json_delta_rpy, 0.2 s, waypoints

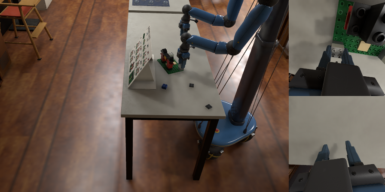R 393 -315 98, 0 0 -100, 25 -97 0, 46. L 437 9 45, 1 0 -100, 39 -92 0, 30. Base. Camera 778 1619 1203, -4 -74 -67, -100 2 4

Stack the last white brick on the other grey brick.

{"right": {"position": {"x": 2.0, "y": -0.7, "z": -1.1}, "rotation": {"roll": 0.1, "pitch": 0.2, "yaw": 0.0}}, "left": {"position": {"x": -0.7, "y": -0.6, "z": -11.1}, "rotation": {"roll": 0.1, "pitch": 0.3, "yaw": 0.0}, "grip": 0.00}, "base": {"forward": 0.0, "left": -0.1, "turn_left": 0.0}}
